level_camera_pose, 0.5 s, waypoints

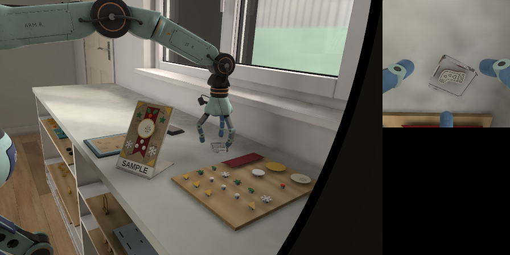R 103 324 888, 3 100 1, 99 -3 16, 86, tips 0 -51 146, 45 26 147, -44 26 146. Base. Camera 373, 1 31 95, 100 -4 0
R526581472503600501599497516086t500500500i500500500m500500500 B500500500

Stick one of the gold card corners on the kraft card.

R525571472503600501599497516086
